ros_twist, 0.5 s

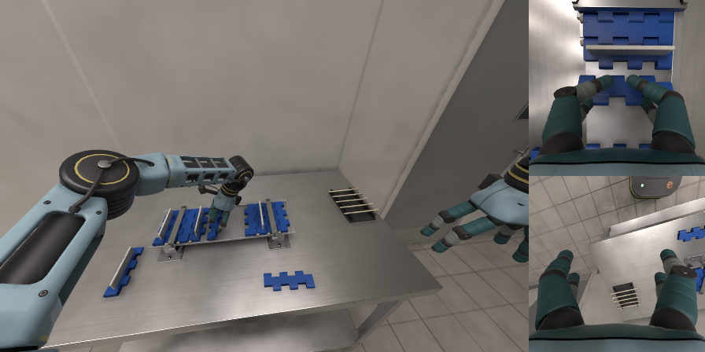R 403 -350 278, 0 0 -100, 0 100 0, 112, tips 19 -66 131, 19 66 131, -19 66 131, -19 -66 131. L 544 246 95, -12 44 -89, 97 26 0, 16, tips 19 20 128, 19 -12 126, -19 -40 131, -19 42 131. Base. Camera 142 11 573, 82 12 -56, 14 -99 0

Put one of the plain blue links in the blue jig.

right_twist: {linear: {x: 0.000, y: 0.000, z: 0.000}, angular: {x: 0.00, y: 0.00, z: 0.00}}
right_gripper: {position: 0.112}
right_thumb: {thumb_x: 0.000, thumb_y: 0.000, thumb_z: 0.000}
right_index: {index_x: 0.000, index_y: 0.000, index_z: 0.000}
right_middle: {middle_x: 0.000, middle_y: 0.000, middle_z: 0.000}
right_ring: {ring_x: 0.000, ring_y: 0.000, ring_z: 0.000}
left_twist: {linear: {x: 0.001, y: 0.000, z: -0.017}, angular: {x: 0.00, y: 0.00, z: 0.00}}
left_gripper: {position: 0.016}
left_thumb: {thumb_x: 0.000, thumb_y: 0.000, thumb_z: 0.000}
left_index: {index_x: 0.000, index_y: 0.000, index_z: 0.000}
left_middle: {middle_x: 0.000, middle_y: 0.000, middle_z: 0.000}
left_ring: {ring_x: 0.000, ring_y: 0.000, ring_z: 0.000}
cmd_vel: {linear: {x: 0.000, y: 0.000}, angular: {z: 0.000}}
